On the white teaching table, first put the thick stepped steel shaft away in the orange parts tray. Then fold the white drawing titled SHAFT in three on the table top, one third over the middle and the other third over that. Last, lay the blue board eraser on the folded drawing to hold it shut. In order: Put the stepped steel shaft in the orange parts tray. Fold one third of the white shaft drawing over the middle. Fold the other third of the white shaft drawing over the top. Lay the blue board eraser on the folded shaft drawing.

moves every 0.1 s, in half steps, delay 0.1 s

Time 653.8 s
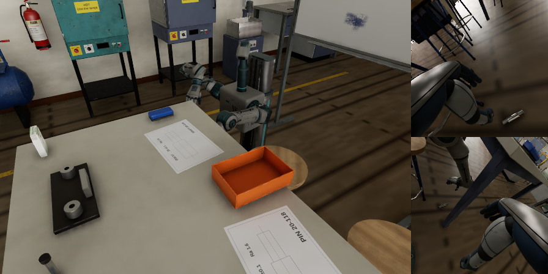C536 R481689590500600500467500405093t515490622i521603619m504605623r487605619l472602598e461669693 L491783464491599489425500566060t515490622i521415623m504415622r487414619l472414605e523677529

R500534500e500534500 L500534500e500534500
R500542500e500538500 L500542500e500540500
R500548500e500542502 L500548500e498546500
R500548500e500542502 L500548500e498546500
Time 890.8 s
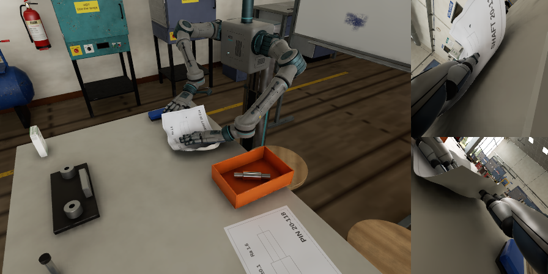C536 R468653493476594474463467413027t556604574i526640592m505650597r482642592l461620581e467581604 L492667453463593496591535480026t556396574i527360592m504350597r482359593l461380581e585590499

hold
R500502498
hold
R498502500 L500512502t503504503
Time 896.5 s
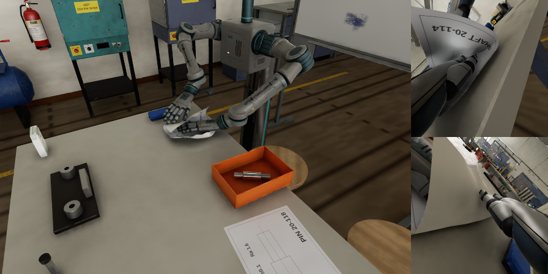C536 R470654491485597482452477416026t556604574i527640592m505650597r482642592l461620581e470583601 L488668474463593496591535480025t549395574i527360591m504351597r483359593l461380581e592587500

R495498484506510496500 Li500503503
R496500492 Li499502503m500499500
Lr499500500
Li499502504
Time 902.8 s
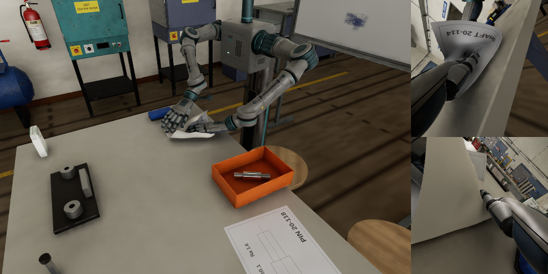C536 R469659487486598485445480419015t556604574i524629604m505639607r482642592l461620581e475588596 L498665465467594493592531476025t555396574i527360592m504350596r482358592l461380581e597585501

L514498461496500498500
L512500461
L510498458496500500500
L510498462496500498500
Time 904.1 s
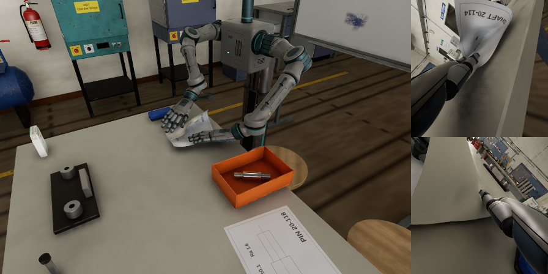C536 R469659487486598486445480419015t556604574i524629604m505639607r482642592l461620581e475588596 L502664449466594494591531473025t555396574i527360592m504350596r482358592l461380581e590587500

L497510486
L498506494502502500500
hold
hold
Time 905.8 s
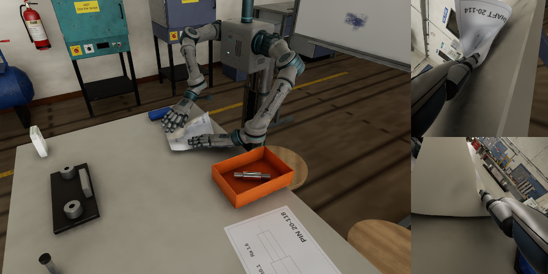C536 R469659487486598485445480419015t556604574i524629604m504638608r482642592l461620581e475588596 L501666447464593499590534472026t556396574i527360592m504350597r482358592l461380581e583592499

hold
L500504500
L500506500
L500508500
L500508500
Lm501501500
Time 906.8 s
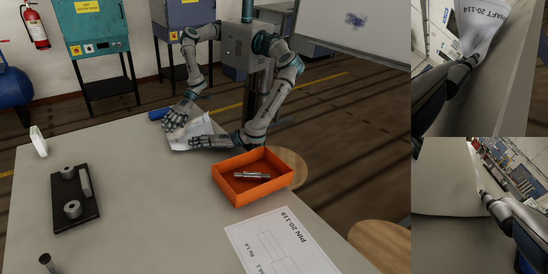C536 R469659487486598485445480419015t556604574i524629604m504638608r482642592l461620581e475588596 L501667447464593499590535472026t555396574i527359591m505351596r482358592l461380581e583592499

R500508500 L500510500
Li499502502m500501502
Li499503503m500500501
Lm500501501
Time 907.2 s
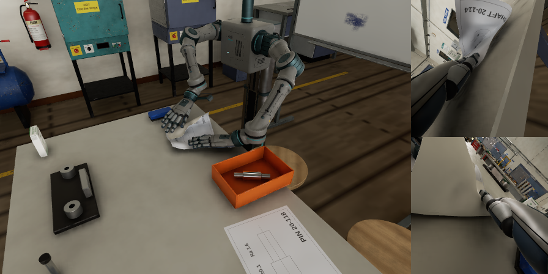C536 R469659487485598485445479419015t556604574i524629604m504639607r482642592l461620581e475588596 L501667447463593499589535472026t555396574i527359591m505351597r482358592l461380581e583592499

Rt501499500 Lm500500501
Rt504496498 Lt502501501
Rt505496498 Li500503504
Rt520489497 Lm499500500
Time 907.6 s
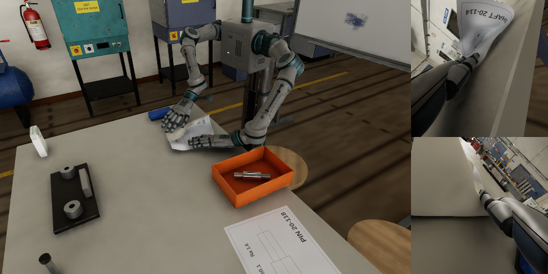C536 R469659487485598485445479419017t557603573i524629604m504639607r482642592l461620581e475588596 L501667447463593499589535472026t555396574i527359591m505350598r482358592l461380581e583593499

Rt524486496 Lt503502501m500499499
Rt524484496 Lt502502501m500499498
Rt522483495
Rt521480494
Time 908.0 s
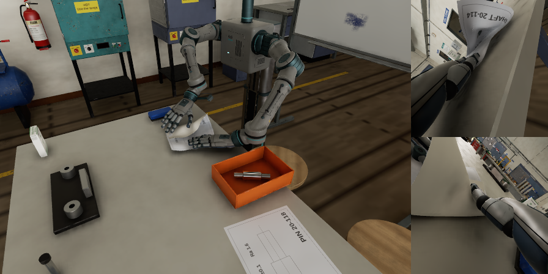C536 R469659487485598485445479419031t582588569i524629604m504639607r482642592l461620581e475588596 L501667447463593499589535472026t555396574i526360592m504350597r482358592l461380581e583593499

Rt520479493
Rt518478493
Rt517478493
Rt513480492
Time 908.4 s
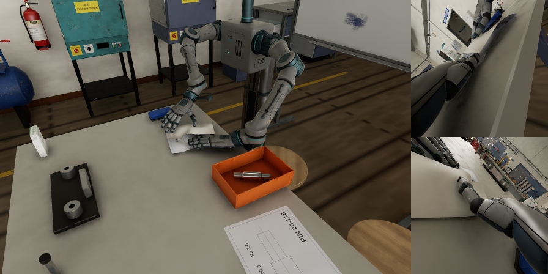C536 R469659487486598485445479419052t602567561i524629604m504639607r482642592l461620581e475588596 L501667447463593499589535472027t556396574i526360592m504349596r482358592l461380581e583593499

Rt511482489 Lt502501502
Rt509482488
Rt508481489 Lt501501502
Rt506480490 Li501502503
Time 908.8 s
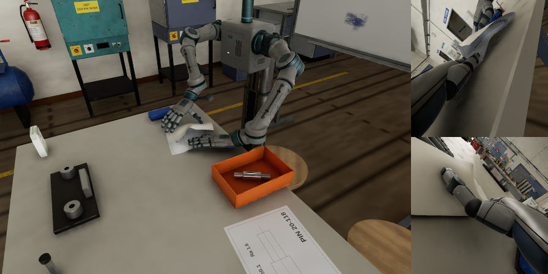C536 R469659487485598485445479419074t616545549i524629604m504639607r482642592l461620581e475588596 L501667447463593499589535472026t556396574i526360593m504349596r482358592l461380581e583593499

Rt504485493
Lt502502501
Rt501496498 Li501502501
Rt500498498 Lt501501501i501501501
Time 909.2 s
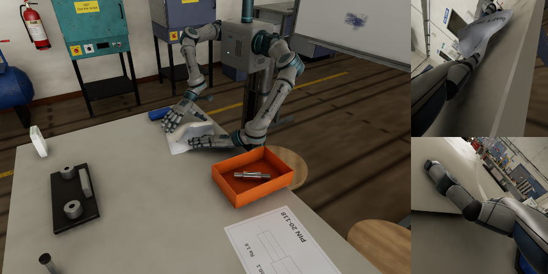C536 R469659487485598485445479419091t620528540i524629604m504639607r482642592l461620581e475588596 L501667447463593499589535472026t556396574i526360593m504349596r482358592l461380581e583593499

Li501501500
Rt500499498 Lt501501502i501501500
Rt500500499 Li501502501
hold
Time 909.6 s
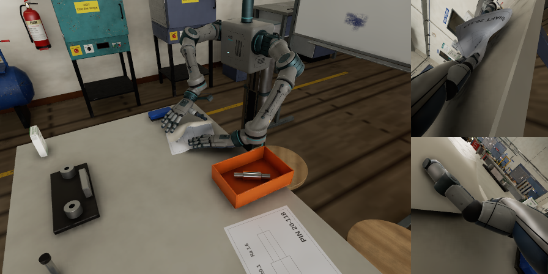C536 R469659487485598485445479419093t621527538i524629604m504639607r482642592l461620581e475588596 L501667447463593499589535472026t556396574i527360592m504349596r482358592l461380581e583593499

Rt500500501 Lt502502502i501502502
Li500502503
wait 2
Li500501501
hold
R498508498502498500500 Lt501502502
R498508500502496504500
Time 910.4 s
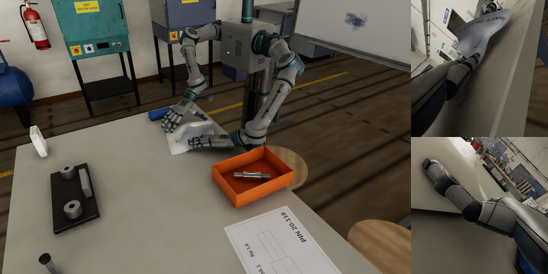C536 R469659487485598485445479419093t621527539i524629604m504639607r482642592l461620581e475588596 L501667447463593499589535472026t556396574i527361593m504349596r482358592l461380581e583593499

R496510500501496510500
R494510500501494512500 Li500500501
R496510500501494510500
R494510500501494512500
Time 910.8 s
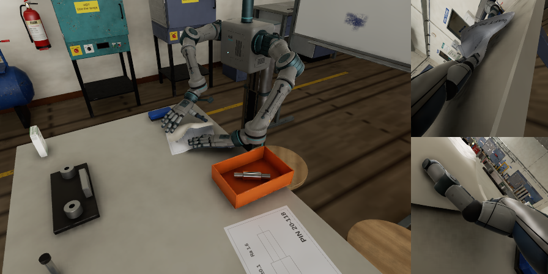C536 R468660487478596483450474417092t621527539i524629604m504638608r482642592l461620581e475588596 L501667447463593499589535472026t556396574i527360593m504349596r482358592l461380581e583593499

R494510500501496512500
R494510500501496512500 Li501500500
R494510500503494512500 Li500499499
R492510500503494512500
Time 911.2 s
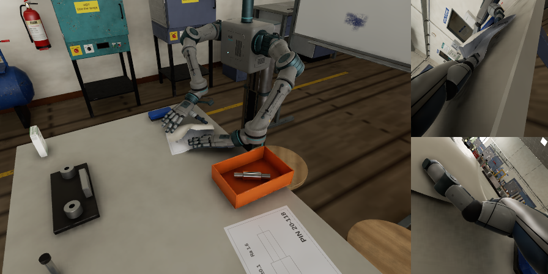C536 R466661487470594482455469416092t621527539i524630604m504637609r482642592l461620581e476588596 L501667447463593499589535472027t556396574i527360593m504349596r482358592l461380581e583593499

R494510502503494510500
R496508500
hold
Lt501502502
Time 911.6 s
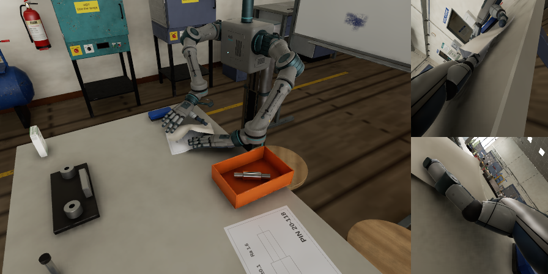C536 R465661487465592481460467414092t621527538i524630603m504637609r482642592l461620581e476588595 L501667447464593499589535472027t556396574i527359592m504349596r482358592l461380581e583592499

hold
R498506500
R496508502502496500500
R494508504502492500500 Lt500501502
R494508504502492500500 Lt499501502
R494508504502492500500t500499500
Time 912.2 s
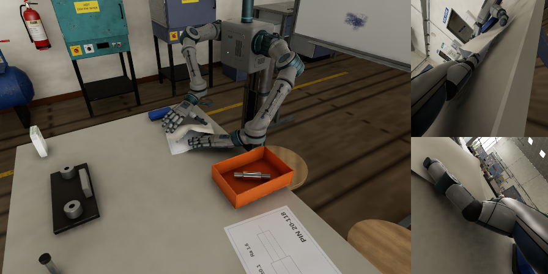C536 R465661488466592480463467413091t621528538i524631603m504637609r482642592l461620581e475587596 L501667447464593499589535472027t556396574i527359592m504349596r482358592l461380581e583592499

R494508504502492500500 Lt498501502
R494508504502492498500 Lt496500502
Rt500500501 Lt494499503
Lt494499503
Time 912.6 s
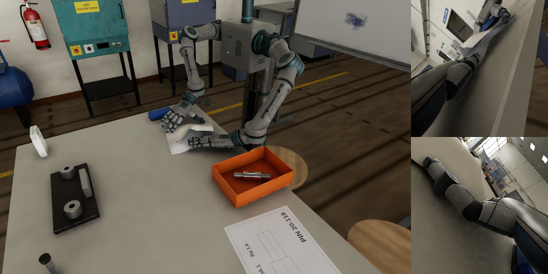C536 R464662489467592477468467411092t621527538i524631602m504637609r482642592l461620581e472587598 L501667447464593499589535472027t555396574i527359592m504349596r482358592l461380581e583592499

R500508500504500500500t500500501 Lt496500502
Lt499501502
hold
hold
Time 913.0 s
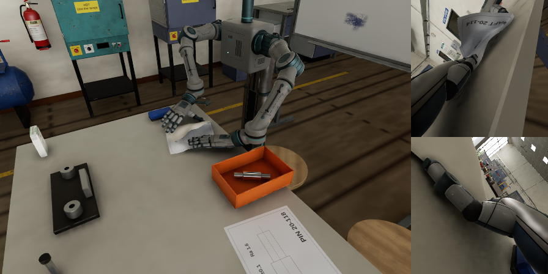C536 R464662489467592478468467411093t621527539i524631602m504637609r482642592l461620581e472587598 L501667447464593499589535472025t550395574i527359591m504349596r482358592l461380581e583593499

R496506502504494498500
R492504502506488498500
R490504501506486496500
R492504504506486496500
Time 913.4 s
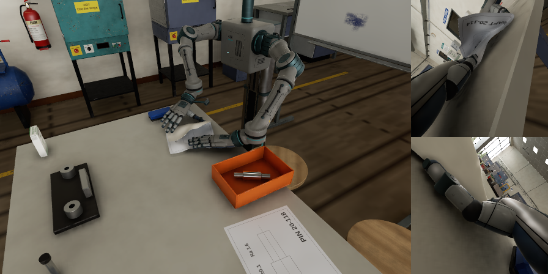C536 R463661489468592477472468410093t621527539i523631602m504637609r482642592l461620581e471587599 L501667447463593499589535472025t551395574i527359591m505349596r482358592l461380581e583593499

R494502504510488495500
R494500502512492493500
R494502502512492491500
R494502502510492491500 L498506498
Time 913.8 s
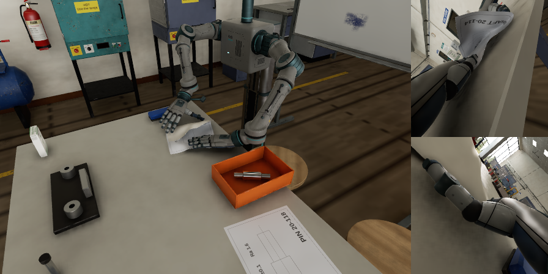C536 R462660489473594479478473406093t621527539i523631602m504638608r482642592l461620581e469585601 L501667447463593499589535472025t551395574i527359591m505349596r482358592l461380581e583593499

R496504500508496494500 L498498496
L500488496
L500476496
L500468494t504500499
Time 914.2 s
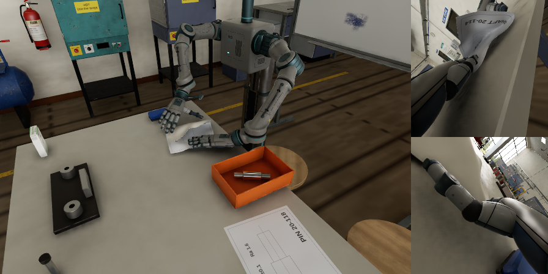C536 R461660489477596482481477405093t621527539i524631602m504639608r482642592l461620581e469585601 L502666447464593499590534472026t550396576i527359591m505349596r482358592l461380581e583592499

L500462496t505500498
L500458496
L500456494
L500456496t501500500
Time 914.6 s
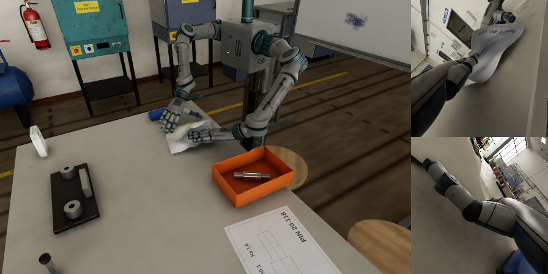C536 R461660489477596482481477405093t621527539i524631602m504639608r482642592l461620581e469585601 L502658446464593499590534472027t555396575i527359591m505349596r482358592l461380581e586588499

L500456496
L500458496t501500500
L500476496
hold
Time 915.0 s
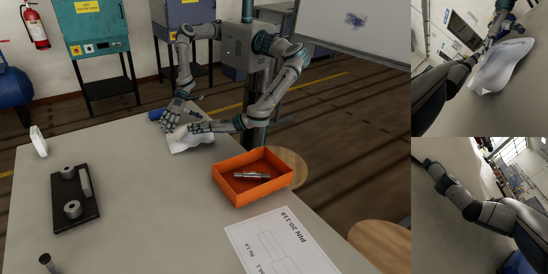C536 R461660489477596482481477405093t621527539i524631602m504639608r482642592l461620581e469585601 L502648445464593498590534472027t557396574i527359591m505349596r482358592l461380581e588584500

hold
Lt499500500
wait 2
L485502513500506498500
L473504525500512498500
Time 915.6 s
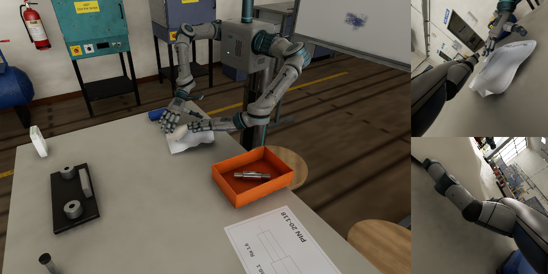C536 R461660489477596482481477405093t621527539i524631602m504639608r482642592l461620581e469585601 L502647445464593499590534472027t555396574i527359591m505349596r482358592l461380581e588583500

R500508502 L475514527500510498500
L483524521500508500500
L495532514500504500500
L502534506
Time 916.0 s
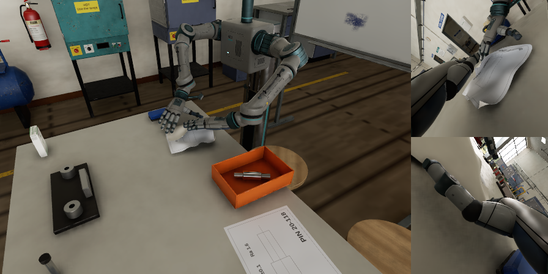C536 R461660490477596482481477405093t621527539i524631602m504639608r482642592l461620581e469585601 L497649451465594501588533465027t555396574i527359591m505349596r482358592l461380581e585584499

L506532502
L508530500
L510532503
L508532502
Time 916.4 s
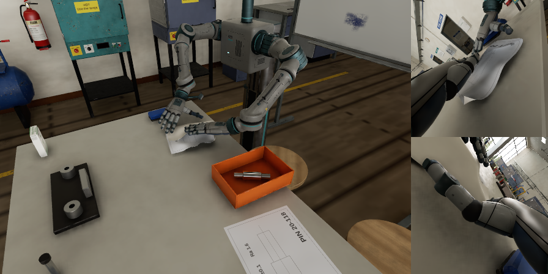C536 R461660490477596482481477405093t621527539i524631602m504639608r482642592l461620581e469585601 L498656452465594501588533465027t555396574i527359591m505349596r482358592l461380581e585586499

L508528502
L506524504
L506522506
L504520506
